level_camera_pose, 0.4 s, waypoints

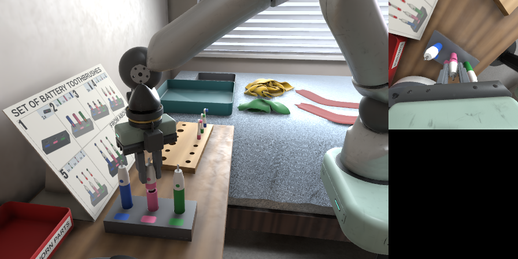R -96 343 503, 0 100 0, 86 0 52, 22. Base. Camera 467, 0 43 90, 100 1 0
R476586376500600500586500552022 B500500500

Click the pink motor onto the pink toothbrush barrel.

R476588376500600500586500552000
